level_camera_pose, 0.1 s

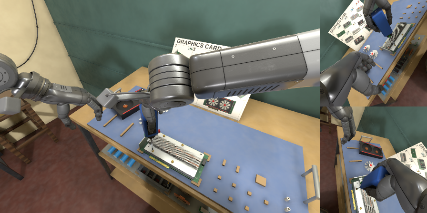R -39 326 289, -5 100 -2, -29 1 96, 36, tips 14 20 124, 21 71 125, 4 72 125, -12 66 121, -28 67 109. L -235 334 303, 0 100 0, -85 0 -53, 58, tips 15 -10 124, 21 -83 126, 4 -83 125, -12 -84 122, -27 -85 109. Base. Camera 516, -1 68 74, 100 2 0
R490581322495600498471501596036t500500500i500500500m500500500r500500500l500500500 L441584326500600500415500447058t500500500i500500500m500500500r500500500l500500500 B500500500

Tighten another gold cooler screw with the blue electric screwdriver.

R490582322495600497471501596021t505536487i498479494m499488496r501497499 Li500499500
